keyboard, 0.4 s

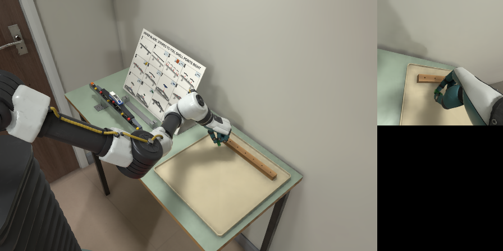R 110 859 841, 0 100 0, 99 0 15, 0, tips 15 37 124, 16 57 125, 6 44 68, -10 40 60, -21 40 55. Base. Camera 916, 0 68 73, 100 0 0

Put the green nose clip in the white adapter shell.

> a88 r38 w39 q6 middle 0 0 -3 ring 0 1 -2 little 0 1 -2
